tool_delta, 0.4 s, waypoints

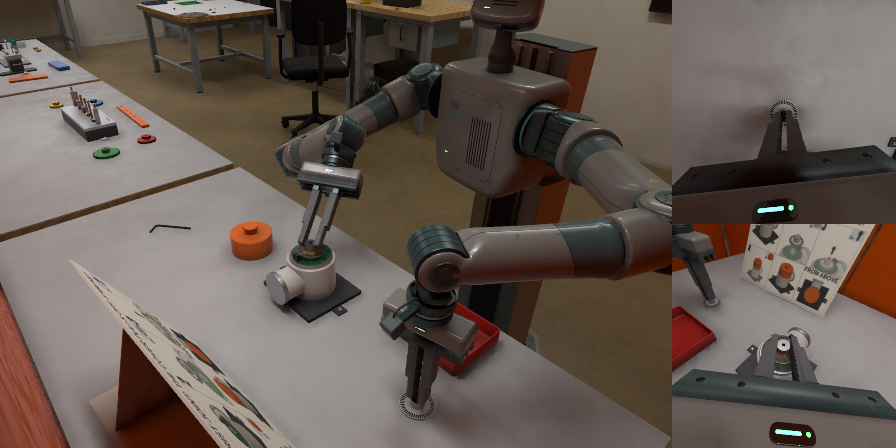R -49 541 816, -28 56 -78, -94 0 33, 22. L 132 632 523, 0 100 0, -80 -1 60, 9. Base. Camera 665, 0 52 85, 100 0 0

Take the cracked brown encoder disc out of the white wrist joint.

R526503482500500500478 L499499500500501500535
